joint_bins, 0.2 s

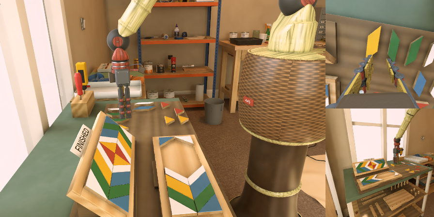R joints 13 44 32 67 1 37 -11, 681 -153 75, -1 1 -100, -4 -100 -1, 36. Torso joints 373. Base. Camera 837 759 445, -31 -88 -37, -94 34 -1

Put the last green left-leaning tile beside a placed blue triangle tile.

134 143 120 112 131 136 143 70 128 128 128 128
